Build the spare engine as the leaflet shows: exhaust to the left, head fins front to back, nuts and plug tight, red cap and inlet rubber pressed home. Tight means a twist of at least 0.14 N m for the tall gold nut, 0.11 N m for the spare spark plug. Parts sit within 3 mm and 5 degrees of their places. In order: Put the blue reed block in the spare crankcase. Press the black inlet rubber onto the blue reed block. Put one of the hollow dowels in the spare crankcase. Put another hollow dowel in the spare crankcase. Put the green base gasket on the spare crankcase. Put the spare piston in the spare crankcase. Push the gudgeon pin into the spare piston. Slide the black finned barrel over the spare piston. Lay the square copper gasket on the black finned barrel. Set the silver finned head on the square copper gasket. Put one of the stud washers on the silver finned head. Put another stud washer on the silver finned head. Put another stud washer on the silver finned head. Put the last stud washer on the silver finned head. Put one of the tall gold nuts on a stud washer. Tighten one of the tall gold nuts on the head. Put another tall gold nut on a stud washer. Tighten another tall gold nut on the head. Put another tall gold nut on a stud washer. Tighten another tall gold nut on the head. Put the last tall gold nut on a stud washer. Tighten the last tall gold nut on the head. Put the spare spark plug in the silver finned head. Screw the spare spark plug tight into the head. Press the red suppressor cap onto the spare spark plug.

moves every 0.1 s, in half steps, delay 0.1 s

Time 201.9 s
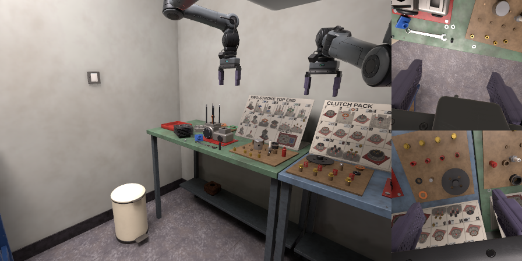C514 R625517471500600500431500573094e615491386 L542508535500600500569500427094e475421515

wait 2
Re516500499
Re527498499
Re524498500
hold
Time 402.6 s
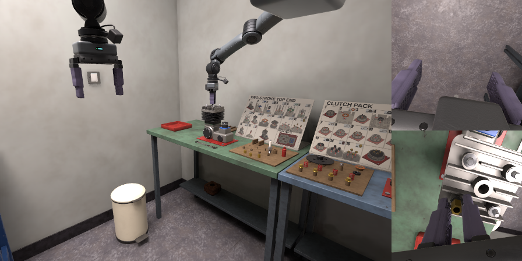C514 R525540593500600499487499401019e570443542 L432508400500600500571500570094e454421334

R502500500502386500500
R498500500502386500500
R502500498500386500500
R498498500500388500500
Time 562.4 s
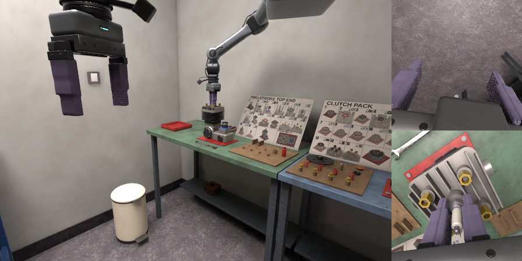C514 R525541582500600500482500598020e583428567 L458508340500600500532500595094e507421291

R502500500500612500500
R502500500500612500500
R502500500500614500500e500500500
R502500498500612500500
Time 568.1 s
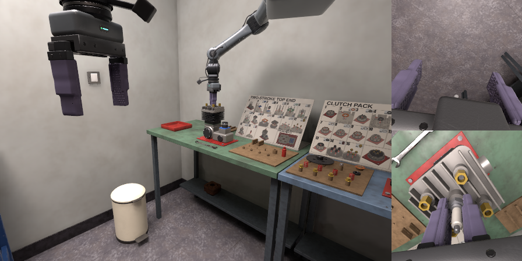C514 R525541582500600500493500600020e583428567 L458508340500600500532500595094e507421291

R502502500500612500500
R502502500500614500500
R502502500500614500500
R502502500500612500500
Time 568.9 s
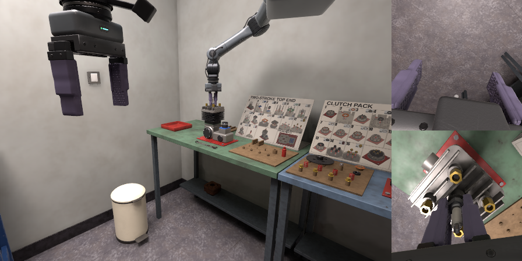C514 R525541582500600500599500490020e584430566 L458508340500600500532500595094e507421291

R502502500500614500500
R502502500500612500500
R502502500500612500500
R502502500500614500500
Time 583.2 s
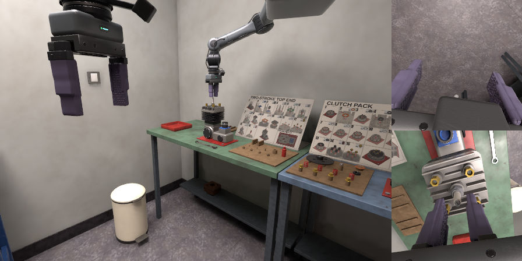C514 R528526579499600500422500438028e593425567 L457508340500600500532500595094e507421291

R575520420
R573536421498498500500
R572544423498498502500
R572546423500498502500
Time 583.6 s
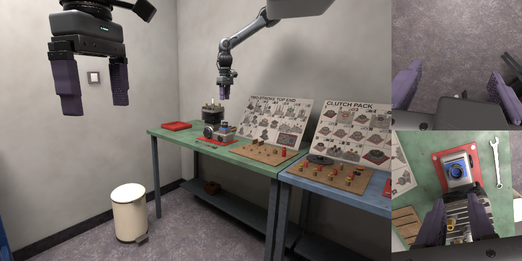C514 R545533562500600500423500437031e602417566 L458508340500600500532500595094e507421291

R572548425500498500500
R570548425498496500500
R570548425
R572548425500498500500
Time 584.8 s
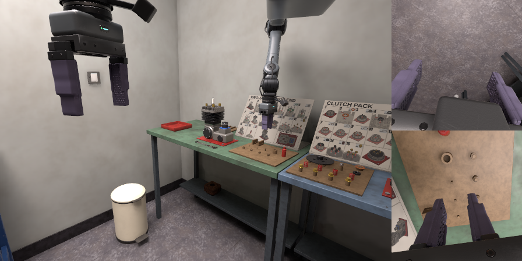C514 R593566511500600500426500433031e608436561 L458508340500600500532500595094e507421291

R567546429500498500500
R565542432500498500500
R540526458
R515510484
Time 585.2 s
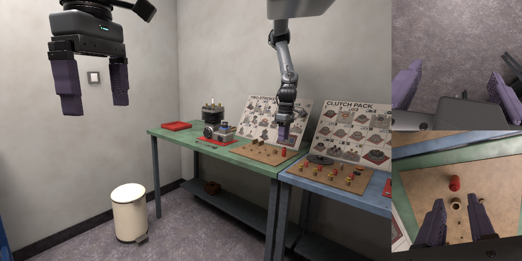C514 R606574497500600500427500432031e611449554 L458508340500600500532500595094e507421291

hold
hold
hold
R500524502
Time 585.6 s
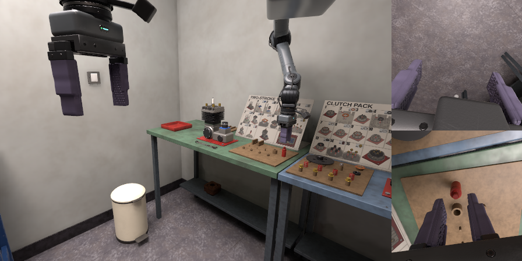C514 R606574497500600500427500432031e611450554 L458508340500600500532500595094e507421291

R500550502
R500560498
R502556500
R502542502
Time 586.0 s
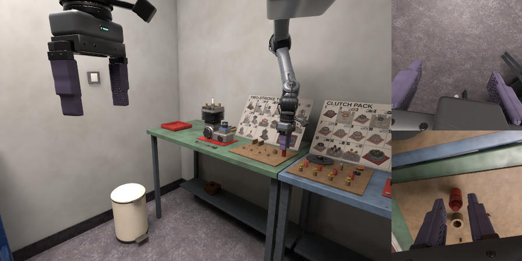C514 R606586498500600500427500432031e610458549 L458508340500600500532500595094e507421291

R500528500e490518490
hold
hold
R500500502
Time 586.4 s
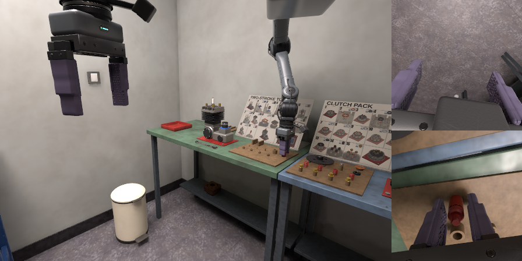C514 R606590498500600500427500432031e609460548 L458508340500600500532500595094e507421291

R500502502500500500469
hold
hold
hold
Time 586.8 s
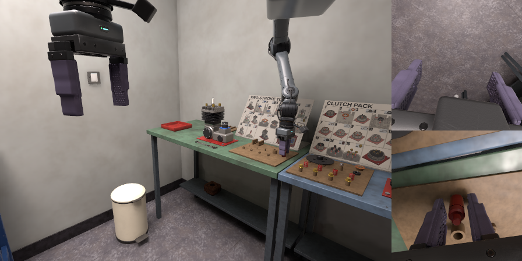C514 R606590498500600500427500432031e609460548 L458508340500600500532500595094e507421291

hold
hold
hold
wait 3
R500480500
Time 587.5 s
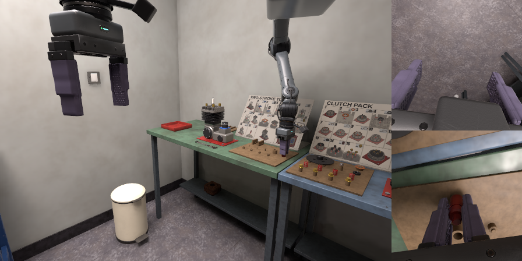C514 R606590498500600500427500432019e609460548 L458508340500600500532500595094e507421291

R495458505
R472444532
R445436559
R430434573
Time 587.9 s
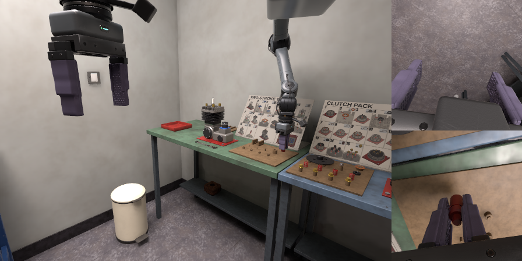C514 R602581502500600500427500432019e608449555 L458508340500600500532500595094e507421291

R428438575
R430440573
R430440575
R428440577
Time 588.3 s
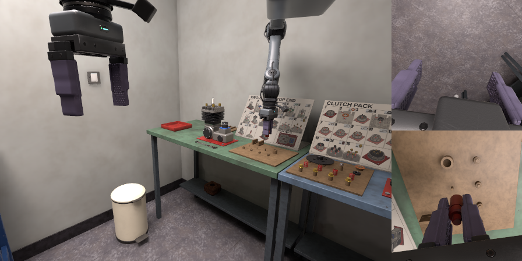C514 R586566519500600500427500432019e606432562 L458508340500600500532500595094e507421291

R428440575
R428440575
R430442575
R430442575500498500500
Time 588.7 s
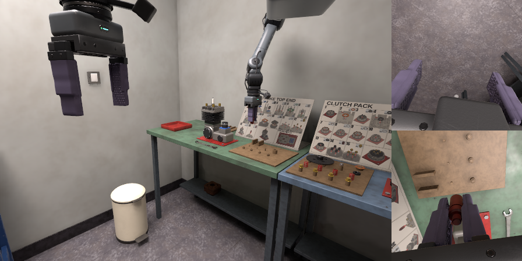C514 R570553536500600500427500432019e605420565 L458508340500600500532500595094e507421291

R428440575
R428440575
R428440575
R430440575
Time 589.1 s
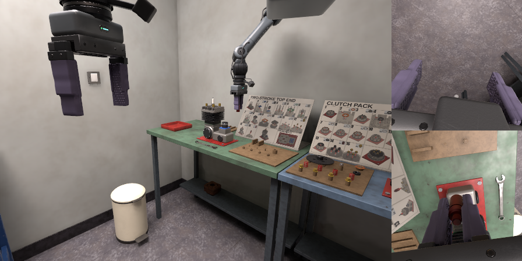C514 R554539553500600500427500431019e604416566 L458508340500600500532500595094e507421291

R428440577
R428444577
R426448576
R423458578
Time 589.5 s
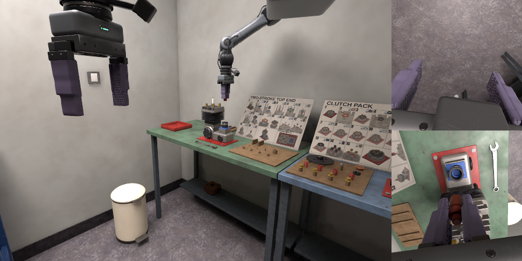C514 R538526570500600500427499431019e600419567 L458508340500600500532500595094e507421291

R426472576e442542504
R455494547e457526503
R485510516
R502512500
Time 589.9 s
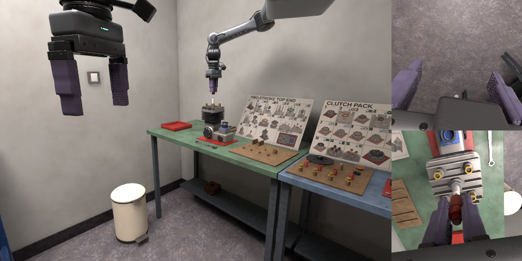C514 R525521583500600499427499431019e591425567 L458508340500600500532500595094e507421291

hold
hold
R500502500
hold
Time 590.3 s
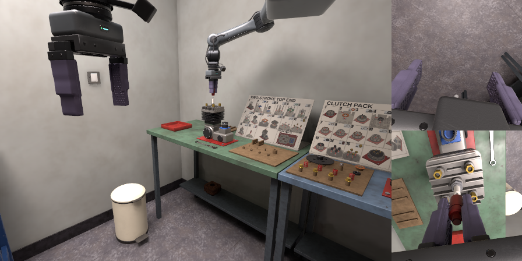C514 R525522583500600500427500431019e591426567 L458508340500600500532500595094e507421291

R500510500
R498518500
R498518500
R500512500
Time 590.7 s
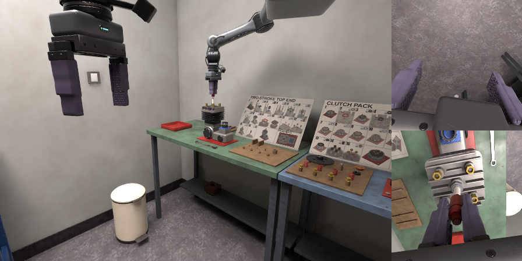C514 R525525582500600500427500431019e590427567 L458508340500600500532500595094e507421291

R500510500
R500512500
R500512500
R500512500
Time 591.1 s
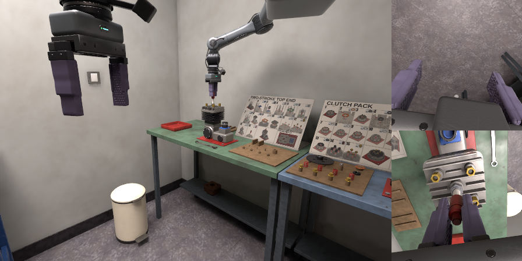C514 R525528582500600500427500431019e590428567 L458508340500600500532500595094e507421291

hold
hold
hold
R500512500
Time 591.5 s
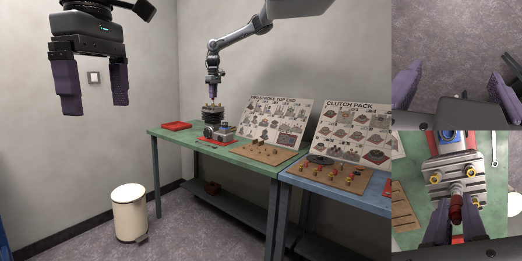C514 R525529582500600500427500431019e589428567 L458508340500600500532500595094e507421291

R500522500
R500522500
R500516500
R500512500
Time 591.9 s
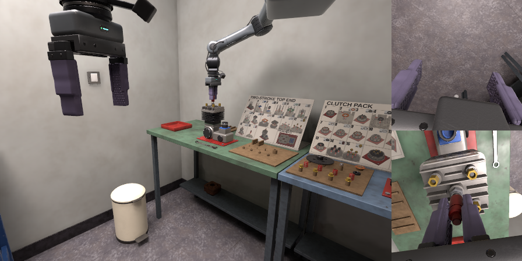C514 R525532582500600500427500431019e588430566 L458508340500600500532500595094e507421291

hold
hold
R500506500
R500500500
R500498500
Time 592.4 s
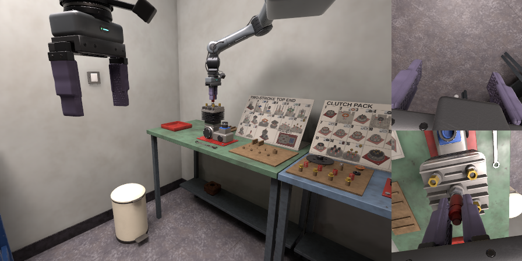C514 R525532582500600500427500431019e589430566 L458508340500600500532500595094e507421291

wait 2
R500500500
R500502500500500498514
R500502500500500498509
R500502500500500500500
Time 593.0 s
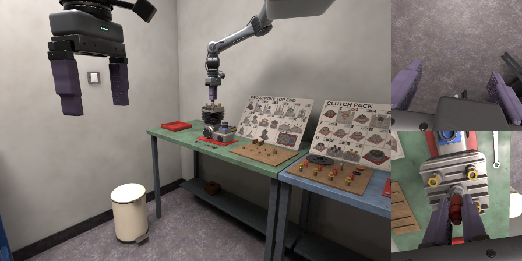C514 R525532582500600500427500431019e588430566 L458508340500600500532500595094e507421291

hold
hold
hold
hold
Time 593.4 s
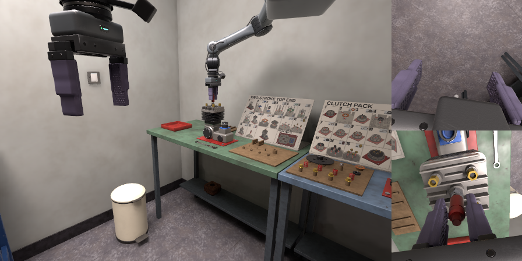C514 R525532582500600500428500431028e588430566 L458508340500600500532500595094e507421291

hold
R500478500
R500456500
R500448502
R499452492500500500540
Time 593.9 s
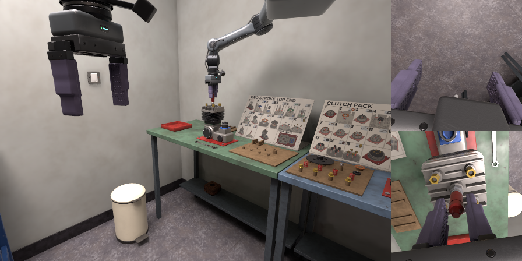C514 R525526583500600500428500431028e590427567 L458508340500600500532500595094e507421291

R492458454500500500540
R485464412500500500540
R481472391498500500540
R482480395498500500540
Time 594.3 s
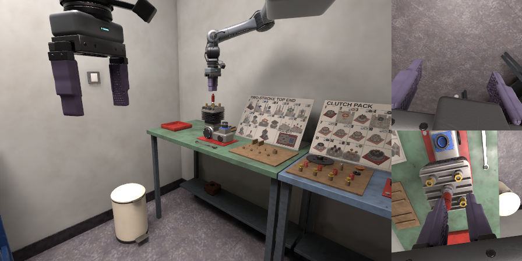C514 R523517569500600500428500431035e591425567 L458508340500600500532500595094e507421291

R489488435500500500538
hold
R500500500
hold
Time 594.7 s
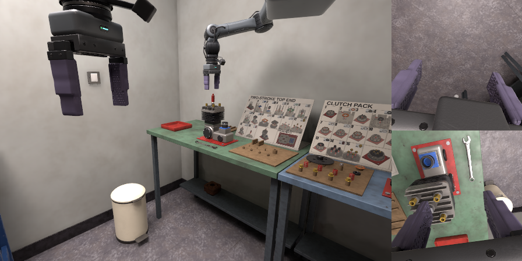C514 R521515558500600500427500431080e590426567 L458508340500600500532500595094e507421291

hold
hold
hold
hold
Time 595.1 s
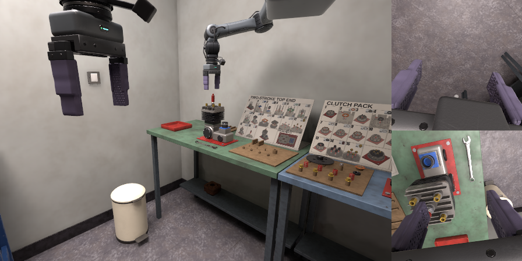C514 R521515558500600500427500431080e590426567 L458508340500600500532500595094e507421291

hold
hold
hold
hold
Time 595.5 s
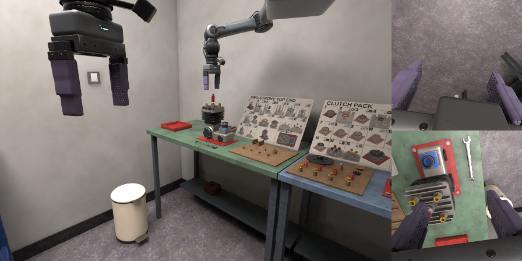C514 R521515558500600500427500431080e590426567 L458508340500600500532500595094e507421291

hold
hold
hold
hold
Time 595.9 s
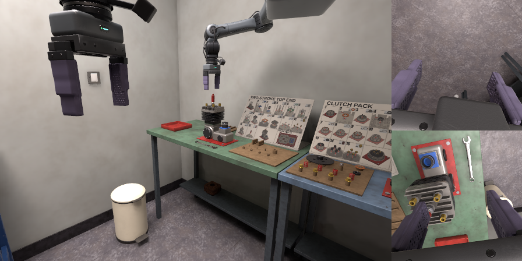C514 R521515558500600500427500431080e590426567 L458508340500600500532500595094e507421291

done
